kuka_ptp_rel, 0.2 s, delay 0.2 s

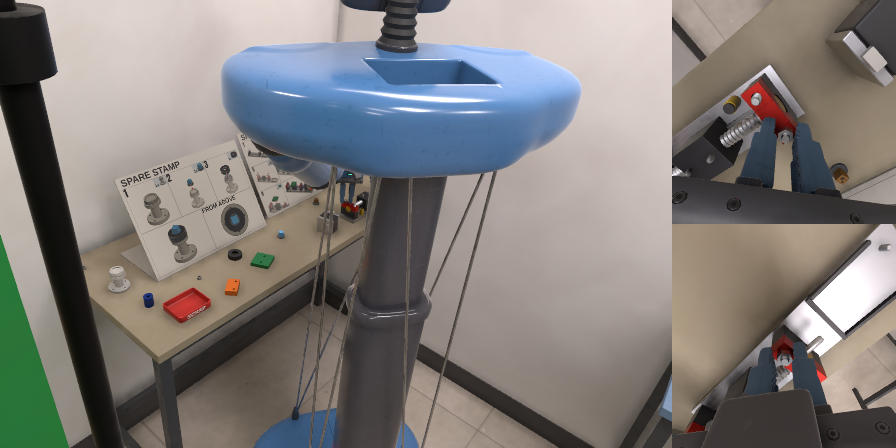R joints 5 47 44 0 -92 -4, 687 -264 920, -1 0 -100, -1 -100 0, 19. L joints -34 46 47 0 -93 23, 585 -119 920, 0 0 -100, 19 98 0, 19. Torso joints 726. Base. Camera -890 380 1782, 81 -26 -53, -26 -96 8

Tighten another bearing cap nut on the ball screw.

R: PTP_REL {A1 -0.14, A2 -0.22, A3 0.46, A4 -0.19, A5 -0.14, A6 -25.29}
L: PTP_REL {A1 0.02, A2 0.03, A3 0.02, A4 0.01, A5 -0.08, A6 24.96}
